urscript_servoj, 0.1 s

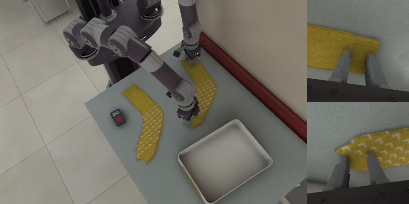R joints -20 61 1 63 2 43 -7, 610 13 19, 18 9 -98, -43 90 0, 35. L joints 3 24 16 125 0 16 80, 358 207 15, -1 0 -100, -99 12 1, 31. Torso joints 623. Base. Camera 919 -272 1015, -43 18 -89, 57 82 -11
servoj([-0.3450, 1.0654, 0.0240, 1.0912, 0.0297, 0.7538, -0.1218]) # right
rq_move(160) # right
servoj([0.0608, 0.4136, 0.2837, 2.1742, 0.0017, 0.2777, 1.3877]) # left
rq_move(171) # left
set_torso([0.623])
set_base([0.000, 0.000, 0.0000])

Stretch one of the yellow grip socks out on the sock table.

servoj([-0.3448, 1.0795, 0.0255, 1.0812, 0.0291, 0.7491, -0.1231]) # right
servoj([0.0610, 0.4300, 0.2934, 2.1666, 0.0030, 0.2573, 1.3864]) # left
set_base([0.000, 0.000, 0.0002])
